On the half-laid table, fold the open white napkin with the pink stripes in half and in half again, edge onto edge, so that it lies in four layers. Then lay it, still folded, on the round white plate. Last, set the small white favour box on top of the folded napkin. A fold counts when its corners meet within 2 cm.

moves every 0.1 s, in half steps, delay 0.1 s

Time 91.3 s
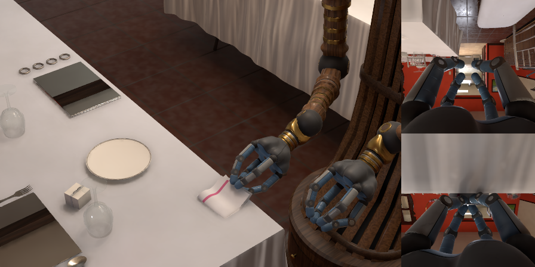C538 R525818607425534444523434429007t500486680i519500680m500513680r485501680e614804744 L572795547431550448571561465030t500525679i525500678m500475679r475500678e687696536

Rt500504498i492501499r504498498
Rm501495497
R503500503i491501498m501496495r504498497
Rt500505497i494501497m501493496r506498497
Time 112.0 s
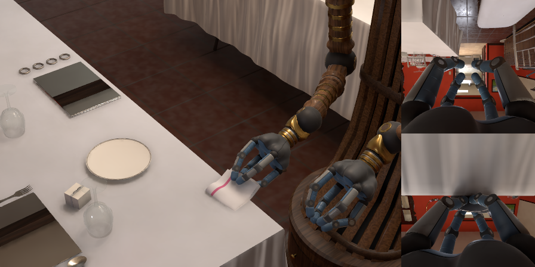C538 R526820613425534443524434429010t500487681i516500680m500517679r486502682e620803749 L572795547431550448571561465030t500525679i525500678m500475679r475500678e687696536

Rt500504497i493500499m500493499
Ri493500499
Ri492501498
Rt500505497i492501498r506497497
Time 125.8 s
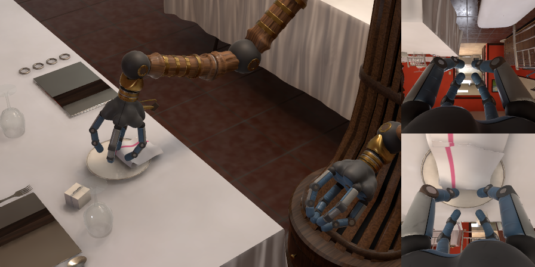C538 R433811637473594480490476403065t500458679i542500679m500542679r458500679e534773710 L572795547431550448571561465030t500525679i525500678m500475679r475500678e688696536

R507504507
R506506508
R506508508
R507508507
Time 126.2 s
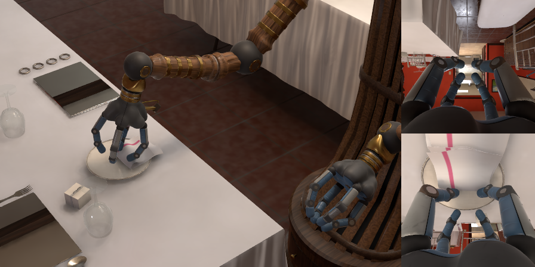C538 R435813637473594480490476403065t500458679i542500679m500542679r458500679e535775711 L572795547431550448571561465030t500525679i525500678m500475679r475500678e688696536

R507506507
R507504507
R507504507
R506506508
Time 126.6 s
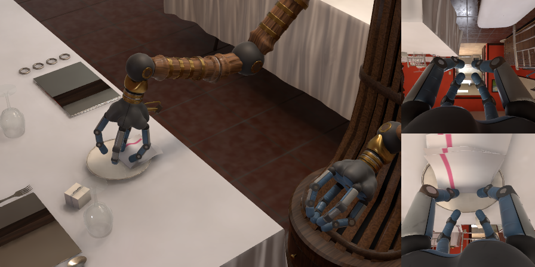C538 R436814638473594480490476403065t500458679i542500679m500542679r458500679e537777712 L572795547431550448571561465030t500525679i525500678m500475679r475500678e688696536

R506508508
R506508505
R504508504
R500498503
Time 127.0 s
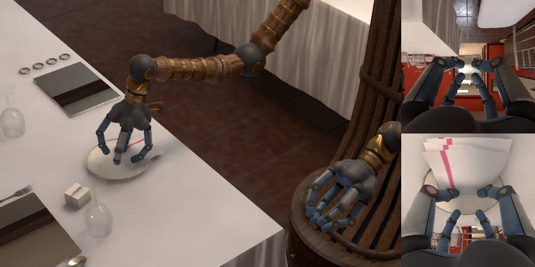C538 R437816639473594480490476403064t500459679i542500679m500542679r458500679e538778713 L572795547431550448571561465030t500525679i525500678m500475679r475500678e688696536

Rt500498500
Rt500497500
hold
Rt500498501
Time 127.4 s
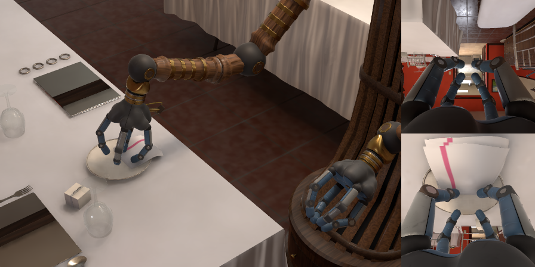C538 R437816639473594480490476403065t500458678i541500679m500542679r458500679e538778713 L572795547431550448571561465030t500525679i525500678m500475679r475500678e688696536

hold
Ri501500500
Ri502500501
R501494501
R501486501
R504476504499500501500
R510468509497502503500i500500499
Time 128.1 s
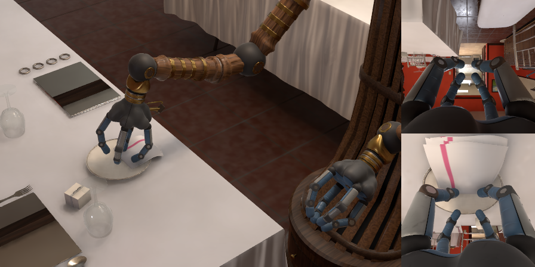C538 R437814639473594480490476403066t500457679i543500679m500542679r458500679e538778713 L572795547431550448571561465030t500525679i525500678m500475679r475500678e688696536

R524464521496502504500t500501499
R537464530495500506500t500501499
R553476542493500507500t500501500
R564486549492500509500
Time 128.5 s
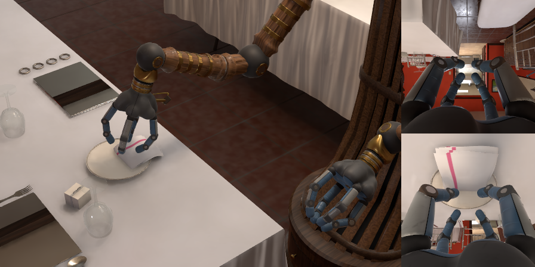C538 R442807643469592477490473404065t500458678i543500678m500542679r458500679e542782716 L572795547431550448571561465030t500525679i525500678m500475679r475500678e688696536

R567498551492498509500
R564506549493500507500i499500500
R550518540495500506500
R536530529495500506500
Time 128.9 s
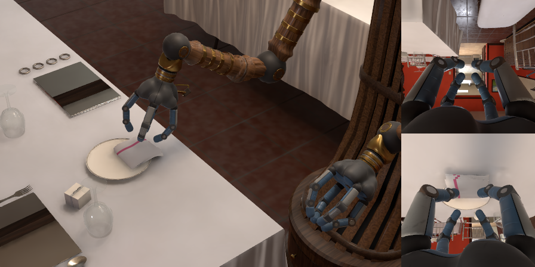C538 R456805654462588472492466406065t500458679i543500678m500542679r458500679e558793725 L572794548431550448571561465030t500525679i525500678m500475679r475500678e688696536

R521532519
R510528509
R504516504
R500506503
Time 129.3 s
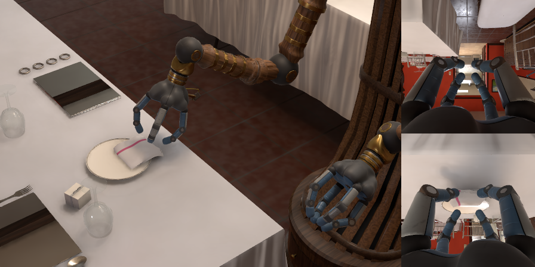C538 R461812657460586470493464407065t500458679i542500678m500542679r458500679e568798729 L572795547431550448571561465030t500525679i525500678m500475679r475500678e688696536

hold
hold
R496486499
R490474494
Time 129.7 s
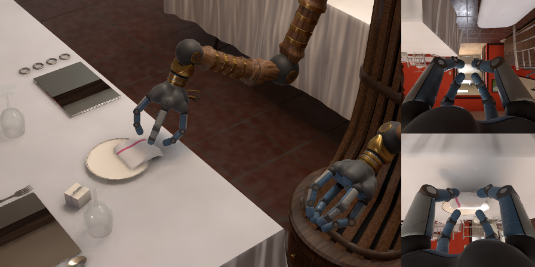C538 R461813657460587470493464407065t500458679i542500678m500542679r458500679e568798729 L572795547431550448571561465030t500525679i525500678m500475679r475500678e687696536

R475470483501500499500
R460476473504500496500
R444484461508500491500
R435492453508500488500
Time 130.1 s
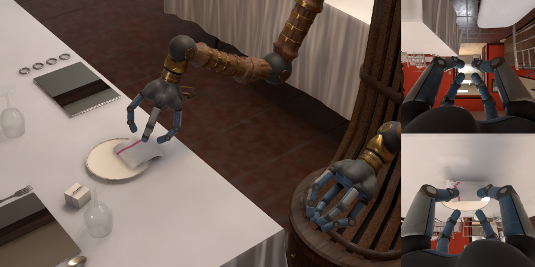C538 R456807653461588471492466406065t500458679i542500678m500542679r458500679e559794725 L572795547431550448571561465030t500525679i525500678m500475679r475500678e688696536

R435496453506500490500
R441500458505500491500
R450506463505498494500
R457510470504500496500
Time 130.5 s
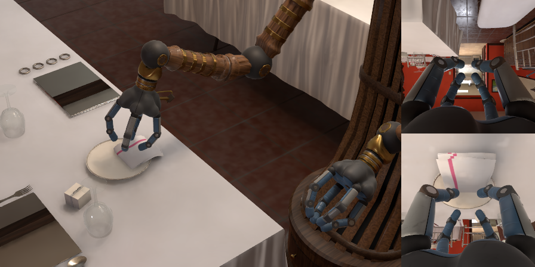C538 R442807643469592477489472404065t500458679i542500678m500542679r458500679e542782716 L572795547431550448571561465030t500525679i525500678m500475679r475500678e687696536

R468516479503500497500
R476520484
R488520492500500500500
R497516500
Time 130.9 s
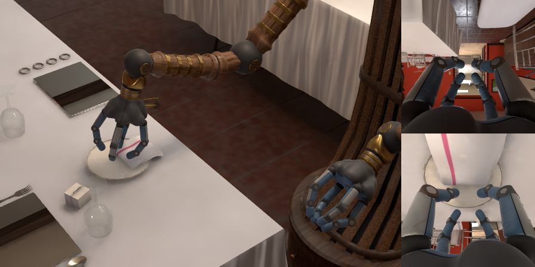C538 R434811637472594479489476404065t500458679i542500678m500542679r458500679e534774711 L572795547431550448571561465030t500525679i525500678m500475679r475500678e688696536

R500508503
hold
hold
hold
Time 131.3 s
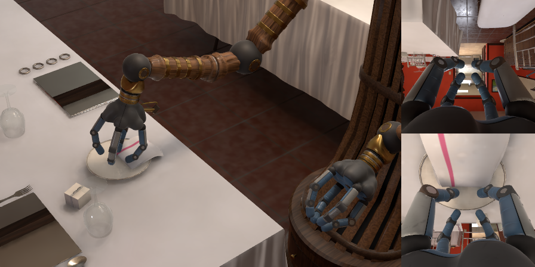C538 R433813637472594480489476404065t500458679i542500678m500542679r458500679e534774710 L572795547431550448571561465030t500525679i525500678m500475679r475500678e688696536

hold
R500500503
R502504504
R502508504
R501508501
R501508501
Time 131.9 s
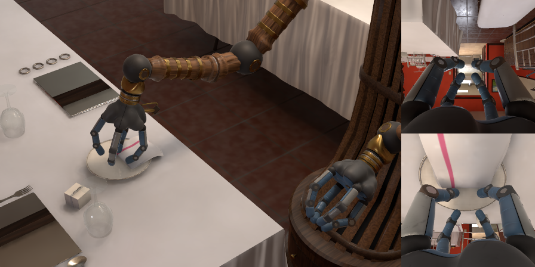C538 R434814637472594480489476404065t500458679i542500678m500542679r458500679e535775711 L572795547431550448571561465030t500525679i525500678m500475679r475500678e688696536

R503508503
R502508504
R502508504
R502508504
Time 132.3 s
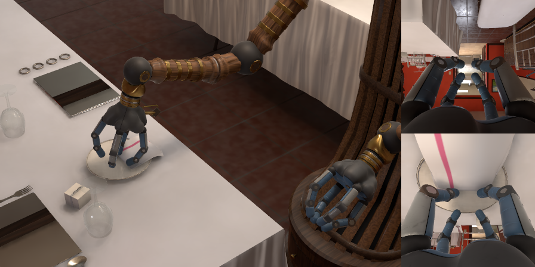C538 R434816637472594479489476404065t500458679i542500678m500542679r458500679e535775711 L572795547431550448571561465030t500525679i525500678m500475679r475500678e688696536

R500508503
R500498503
R501498501t500498501
hold
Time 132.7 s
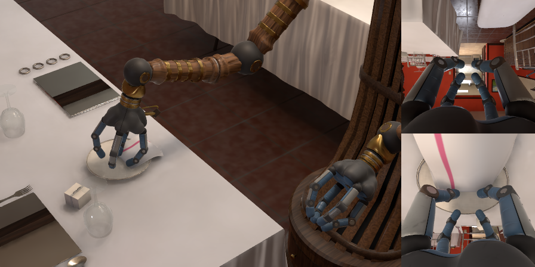C538 R434817637472594480489476404064t500459678i542500678m500542679r458500679e535775711 L572795547431550448571561465030t500525679i525500678m500475679r475500678e688696536

hold
Rt500498500
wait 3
R499500501t500498501
R494502498
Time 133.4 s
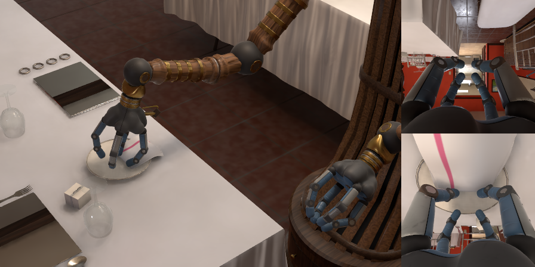C538 R434817637472594480489476404065t500458678i542500678m500542679r458500679e536775711 L572795547431550448571561465030t500525679i525500678m500475679r475500678e688696536

R491500495
R490500494
R487500494t500498501
R487500494
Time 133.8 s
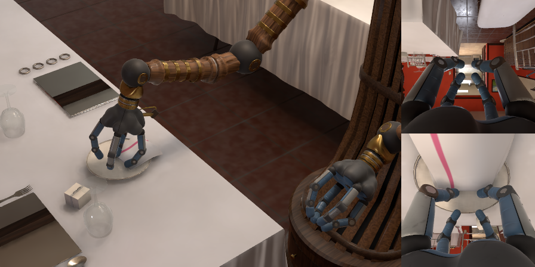C538 R432817635473594480489476403065t500458679i542500678m500542679r458500679e534773710 L572795547431550448571561465030t500525679i525500678m500475679r475500678e688696536

R490500494
R494502498
Rt500499501
hold
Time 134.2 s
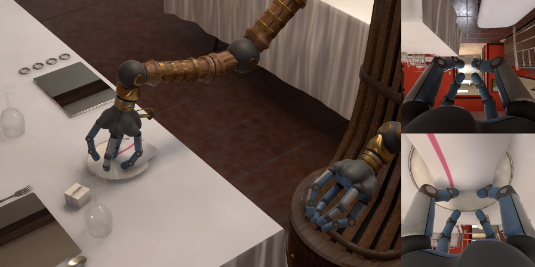C538 R430817634473594480489476403065t500457679i542500678m500542679r458500679e532771708 L572795547431550448571561465030t500525679i525500678m500475679r475500678e688696536

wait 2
R499502501
R494502500
R491502498
R489500498
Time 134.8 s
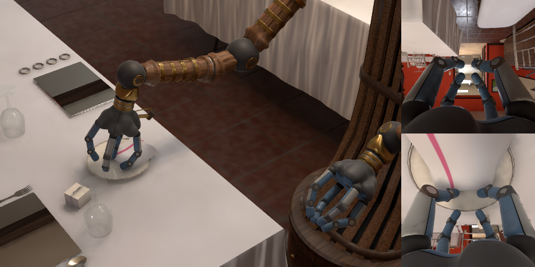C538 R429817633473594480489476403064t500458679i542500678m500542679r458500679e532771708 L572795547431550448571561465030t500525679i525500678m500475679r475500678e688696536

R489500498497498500500
R490502499t500498500
R491502498
R490500496
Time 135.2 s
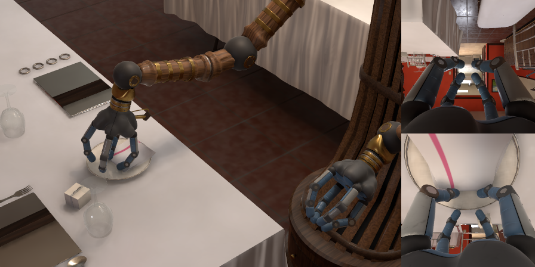C538 R427817632473594480490476403064t500458679i542500678m500542679r458500679e530769707 L572795547431550448571561465030t500525679i525500678m500475679r475500678e688696536

R490500496t500497501
R490500496
R491500498
R491500498
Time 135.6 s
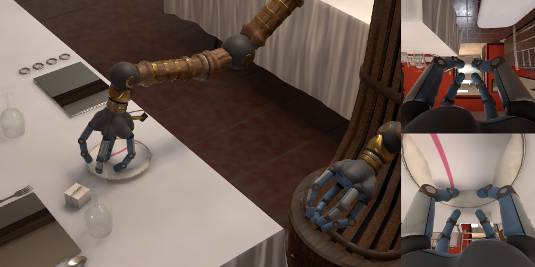C538 R425817631473594480490476403065t500458679i542500678m500542679r458500679e528766706 L572795547431550448571561465030t500525679i525500678m500475679r475500678e688696536

R490500496
R490500496t500498501
R490500496
R491500498
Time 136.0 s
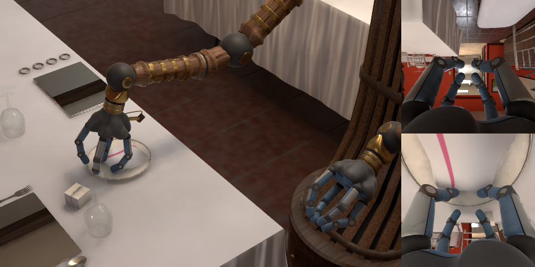C538 R422817630473594479490476403066t500457679i542500678m500542679r458500679e527764705 L572795547431550448571561465030t500525679i525500678m500475679r475500678e688696536

R491498498
hold
R500500500t500500501
hold
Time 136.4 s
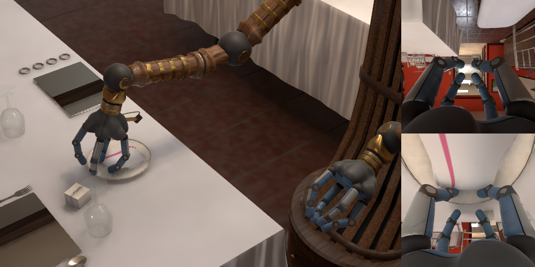C538 R421817629473594479490476404067t500456679i542500678m500542679r458500679e525762704 L572795547431550448571561465030t500525679i525500678m500475679r475500678e688696536

hold
Rt500500499
R500500503
R500494503
R500486503
R500480503t500501500
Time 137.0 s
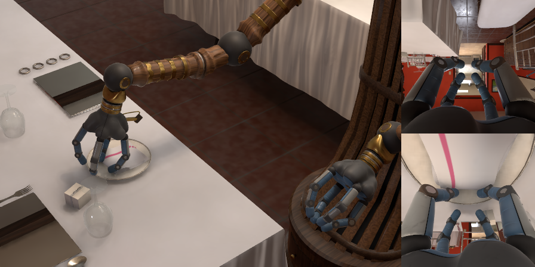C538 R421816629473594479490475404066t500457679i542500678m500542679r458500679e525762704 L572795547431550448571561465030t500525679i525500678m500475679r475500678e688696536

R501474501
R503464500497500503500
R506458500496500504500
R508454500495502506500
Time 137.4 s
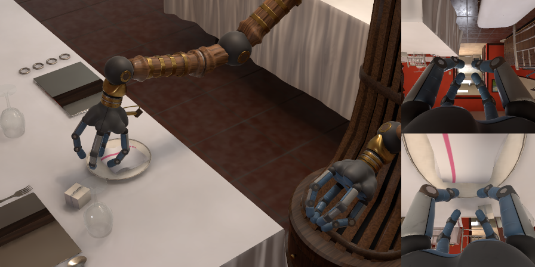C538 R421810629471593478490474404065t500458679i542500678m500542679r458500679e525762704 L572795547431550448571561465030t500525679i525500678m500475679r475500678e688696536

R508448497492500509500
R508452497493500507500
R506466500495500506500
R503480500
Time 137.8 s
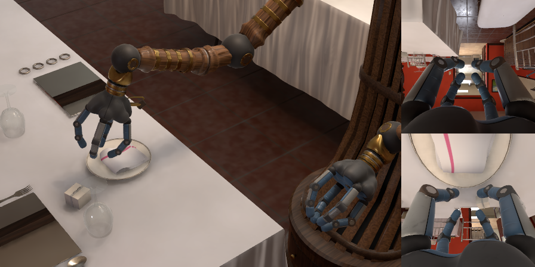C538 R423800628466590474491469405065t500458679i542500678m500542679r458500679e528765706 L572795548431550448571561465030t500525679i525500678m500475679r475500678e688696536

hold
hold
hold
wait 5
R500508506503500497500
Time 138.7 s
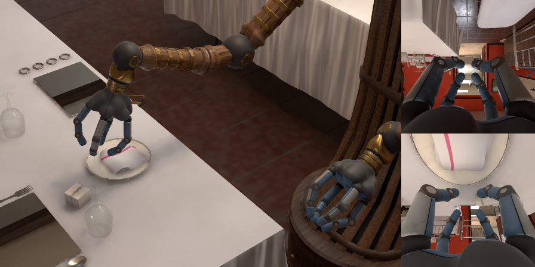C538 R423798628465590473492468406065t500458679i542500678m500542679r458500679e528766706 L572795547431550448571561465030t500525679i525500678m500475679r475500678e688696536

R500520508505500494500
R499532513507500493500
R501540514506500490500
R502538513505500491500
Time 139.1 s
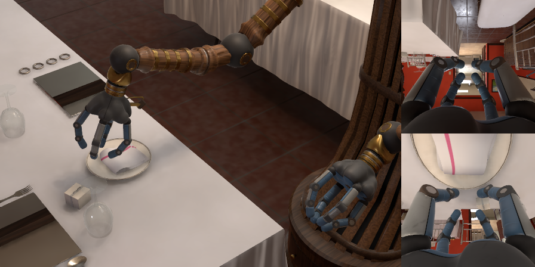C538 R423803629469592476491472404065t500458679i542500678m500542679r458500679e527764705 L572795547431550448571561465030t500525679i525500678m500475679r475500678e688696536

R503530511504500496500
R505522510
R505514507
R503506505
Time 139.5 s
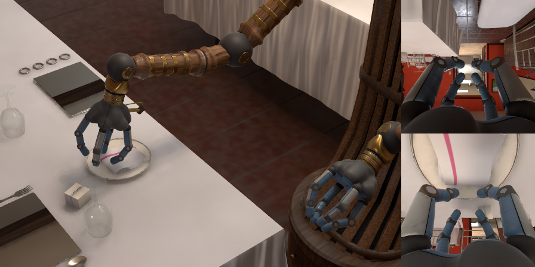C538 R423810631473594479490476404065t500458679i542500678m500542679r458500679e526764705 L572795547431550448571561465030t500525679i525500678m500475679r475500678e688696536

hold
R501500501
hold
hold
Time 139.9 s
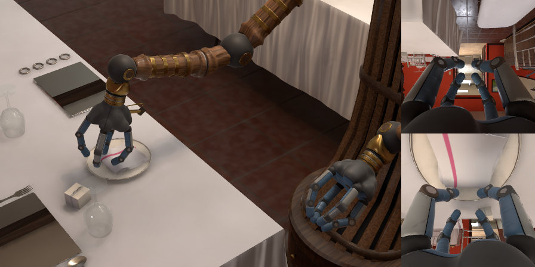C538 R424811631473594479490475404065t500458679i542500678m500542679r458500679e527765706 L572795547431550448571561465030t500525679i525500678m500475679r475500678e688696536

R500498503
R502500504
R503502505
R506506505
R506506505
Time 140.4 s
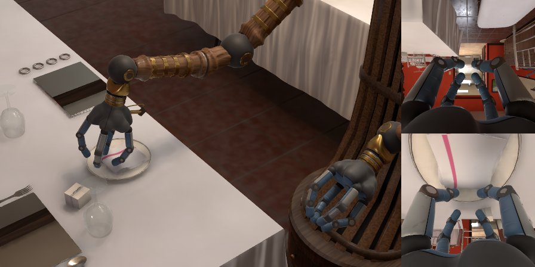C538 R424812632473594479490475404065t500458679i542500678m500542679r458500679e527765706 L572795547431550448571561465030t500525679i525500678m500475679r475500678e688696536

R505506507
R505506507
R507508507
R507508507
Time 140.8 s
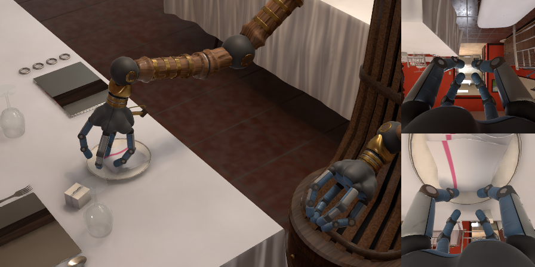C538 R425814632473594479490475404065t500458679i542500678m500542679r458500679e528767707 L572795547431550448571561465030t500525679i525500678m500475679r475500678e688696536

R506508508
R505506507
R506506505
R504508504
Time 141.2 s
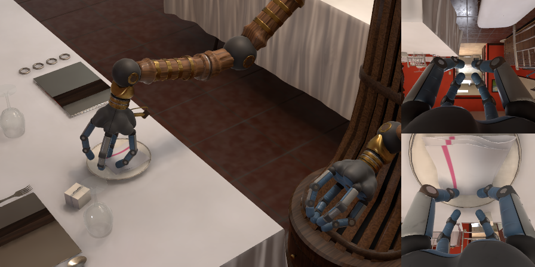C538 R426816633473594479490475404065t500458679i542500678m500542679r458500679e530768708 L572795547431550448571561465030t500525679i525500678m500475679r475500678e688696536

R504510504
R504512504
R500498503t500497501i501500501
Ri501499501
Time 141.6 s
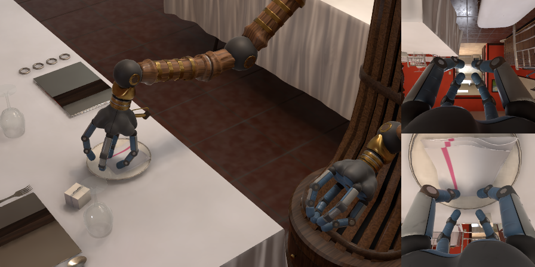C538 R427816634472594479490476404062t500461678i541501678m500542679r458500679e530769708 L572795548431550448571561465030t500525679i525500678m500475679r475500678e688696536

Rt500496501i501499501
Rt500497501
Rt500496501
hold
R500498503t500497501
R500490503
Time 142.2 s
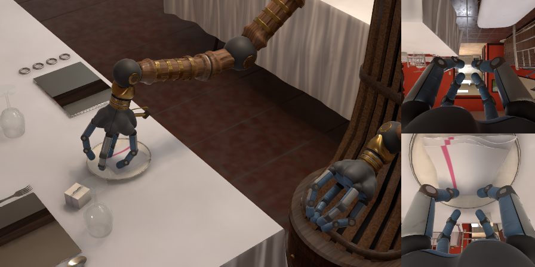C538 R427816634473594479490476404065t500458678i542500679m500542679r458500679e530769708 L572795547431550448571561465030t500525679i525500678m500475679r475500678e688696536

R500478503
R500466500t500499501
R497454497t500501500
R492444491t500502499
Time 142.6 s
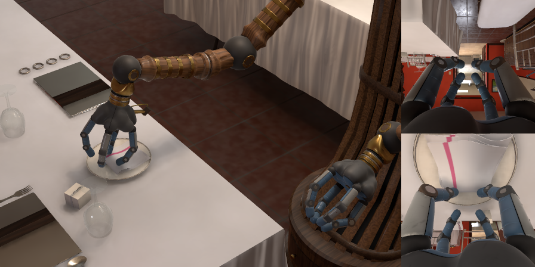C538 R427812633473594479489475404067t500455679i542500679m500542679r458500679e529768707 L572795547431550448571561465030t500525679i525500678m500475679r475500678e688696536

R489442485499502499500t500502499
R487454478493506499500
R485468468486508498500
R484484461480512498500
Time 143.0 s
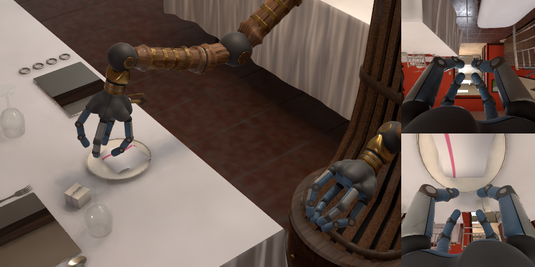C538 R424801630472593477487473405065t500457679i542500679m500542679r458500679e526763704 L572795547431550448571561465030t500525679i525500678m500475679r475500678e688696536

R482494460476516497500
R482498457473518497500
R482496457474518499500
R483498456474516499500
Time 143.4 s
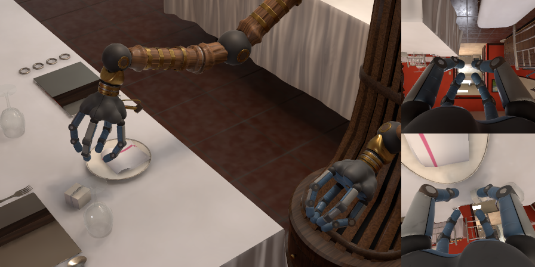C538 R420798620472589465476458412065t500457679i542500679m500542679r458500679e525759701 L572795547431550448571561465030t500525679i525500678m500475679r475500678e688696536

R482498457474518499500
R483500458474518499500
R485500460474516499500
R485498465477514498500
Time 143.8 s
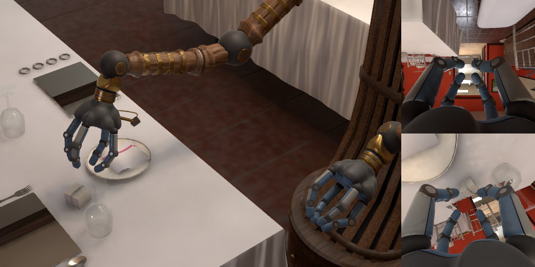C538 R416798609468582453464444426065t500457679i542500679m500542679r458500679e525758697 L572795547431550448571561465030t500525679i525500678m500475679r475500678e688696536

R490498475483510501500
R497498489490506502500
hold
hold
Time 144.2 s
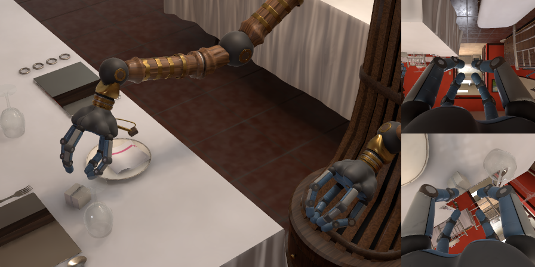C538 R413798602465577446458436436065t500457679i542500679m500542679r458500679e526757696 L572795547431550448571561465030t500525679i525500678m500475679r475500678e688696536

hold
Rt500507502i507500499m500508500r492500500
Rt500510501i507500500m500513503
Rt500511500m500513503
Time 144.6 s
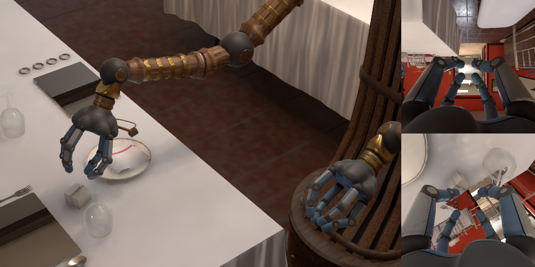C538 R413798602464576446458435436065t500461680i545500679m500546679r454500679e526758696 L572795547431550448571561465030t500525679i525500678m500475679r475500678e688696536

Rt500522489m500513502
Rt500522488m500512501
Rt500520489m500511500
Rt500515493m500510500
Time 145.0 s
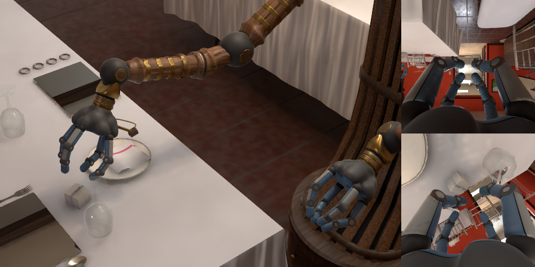C538 R413798602464576446458435436057t500486670i549500679m500562682r450500679e526758696 L572795547431550448571561465030t500525679i525500678m500475679r475500678e688696536

Rt500513493m500510499
Rt500513492m500510499
Rt500513492m500509499
Rt500515485m500509498
